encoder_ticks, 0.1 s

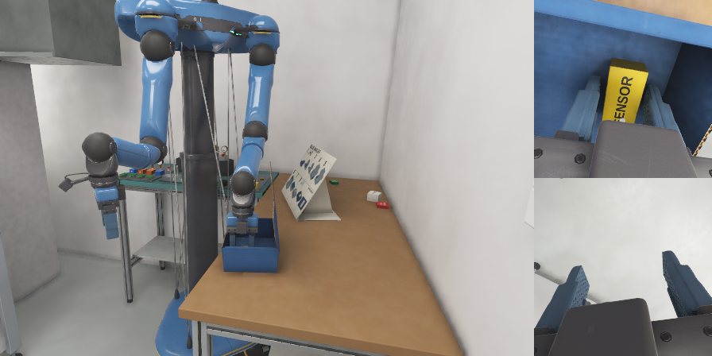R joints 35 10 98 0 -111 -125, 408 -447 142, -4 3 -100, 100 0 -4, 80. L joints -36 29 47 -1 -72 5, 506 -92 24, 7 -3 -100, -51 -86 -1, 47. Torso joints 842. Base. Camera 1324 -518 507, -82 51 -25, 52 85 3
2450,2160,3159,2048,791,622,80,1637,2380,2585,2040,1226,2110,47,842,0,0,2048

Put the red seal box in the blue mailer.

2450,2160,3159,2048,791,622,80,1637,2379,2590,2040,1222,2110,47,842,0,0,2048
